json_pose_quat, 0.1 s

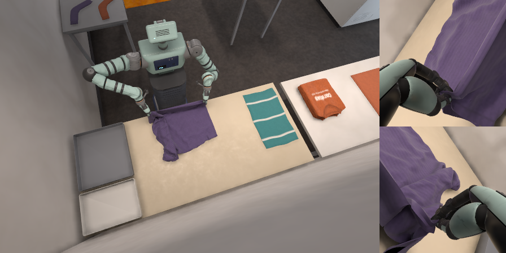R 400 -232 160, -3 -1 -100, 96 26 -3, 0, tips 10 43 101, 19 44 105, 3 45 104. L 400 223 116, -3 1 -100, -97 25 3, 0, tips 12 -39 101, 19 -47 105, 3 -47 105. Base. Camera 1025 -131 1430, -32 12 -94, 29 96 3
{"right": {"position": [0.400, -0.232, 0.160], "rotation": [0.010, -0.608, -0.794, 0.011], "gripper": 0.000, "thumb": [0.010, 0.043, 0.101], "index": [0.019, 0.044, 0.105], "middle": [0.003, 0.045, 0.104]}, "left": {"position": [0.400, 0.223, 0.116], "rotation": [0.009, 0.610, -0.792, -0.014], "gripper": 0.000, "thumb": [0.012, -0.039, 0.101], "index": [0.019, -0.047, 0.105], "middle": [0.003, -0.047, 0.105]}, "base": [0.000, 0.000, 0.000]}

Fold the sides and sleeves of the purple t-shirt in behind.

{"right": {"position": [0.397, -0.232, 0.121], "rotation": [0.020, -0.608, -0.793, 0.026], "thumb": [0.017, 0.066, 0.086], "index": [0.015, 0.024, 0.094], "middle": [0.004, 0.035, 0.099]}, "left": {"position": [0.396, 0.223, 0.079], "rotation": [0.017, 0.610, -0.792, -0.028], "thumb": [0.017, -0.063, 0.087], "index": [0.016, -0.026, 0.093], "middle": [0.004, -0.037, 0.099]}}
